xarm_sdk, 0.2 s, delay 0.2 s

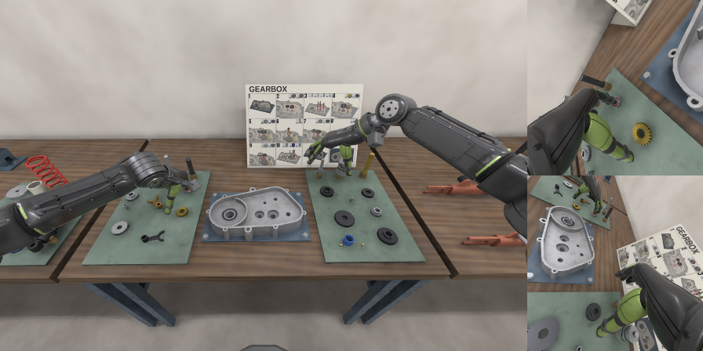R 585 -196 123, 0 0 -100, 50 87 0, 96, tips 15 -12 123, 21 106 124, 4 106 125, -13 107 122, -28 104 102. L 547 272 26, -3 25 -97, -98 16 7, 96, tips 15 13 123, 23 -97 127, 7 -106 126, -10 -40 66, -22 -39 60. Base. Head 0 43. Camera 106 0 533, 73 0 -68, 0 -100 0
right.set_servo_cartesian([584.6, -195.7, 122.7, -179.9, 0.0, 150.3])
right.set_gripper_position(850)
right.move_thumb(15.0, -12.0, 123.1)
right.move_index(21.1, 105.7, 124.2)
right.move_middle(4.0, 106.2, 125.3)
right.move_ring(-12.5, 106.7, 121.6)
right.move_little(-28.1, 104.4, 102.2)
left.set_servo_cartesian([547.0, 271.9, 26.1, 175.9, 13.8, -100.4])
left.set_gripper_position(850)
left.move_thumb(15.0, 12.6, 122.7)
left.move_index(22.9, -96.7, 126.8)
left.move_middle(6.6, -106.2, 125.6)
left.move_ring(-9.9, -40.5, 66.0)
left.move_little(-21.7, -39.2, 60.0)
base.move(0.0, 0.0, 0.0)
head.move(0.0, 43.0)

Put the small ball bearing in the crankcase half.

right.set_servo_cartesian([584.7, -195.8, 122.6, -179.9, 0.0, 150.3])
right.move_thumb(14.9, -11.9, 123.1)
left.set_servo_cartesian([530.4, 274.9, 24.8, 175.7, 13.8, -100.5])
left.move_thumb(14.9, 12.6, 122.7)
left.move_index(23.9, -98.2, 125.8)
left.move_middle(6.5, -105.9, 125.5)
left.move_ring(-9.9, -40.4, 66.3)
left.move_little(-21.4, -39.3, 59.6)
base.move(-0.2, -0.2, 0.0)
head.move(0.1, 43.0)
